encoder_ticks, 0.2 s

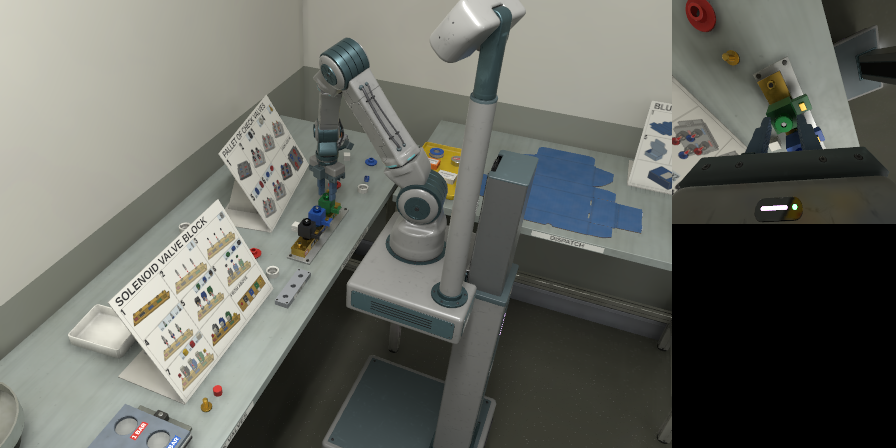R joints -6 31 -37 128 37 31 49, 409 -167 104, 0 0 -100, -95 32 0, 36. Torso joints 611. Base. Camera -262 1230 1148, 33 -73 -60, -91 -42 1
1976,2404,1623,3508,2469,2404,2609,36,611,0,0,2048

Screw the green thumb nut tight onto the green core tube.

2053,2378,1716,3509,2379,2376,2332,36,611,0,0,2048
